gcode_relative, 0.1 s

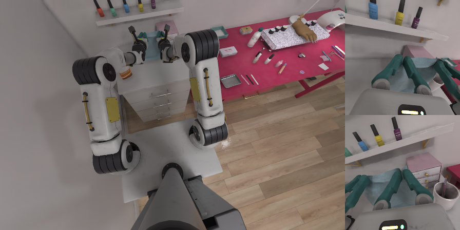R 687 -132 207, 100 -3 -7, -3 -100 0, 2. L 706 -30 209, 94 -32 -6, -32 -95 0, 2. Camera -2 -15 675, 35 -10 -93, -26 -96 0

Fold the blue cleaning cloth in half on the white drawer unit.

T1 G91 G1 X0.0 Y0.0 Z0.0 A0.0 B0.0 C0.0 S0.0
T2 G91 G1 X0.0 Y0.0 Z0.0 A0.0 B0.0 C0.0 S0.0
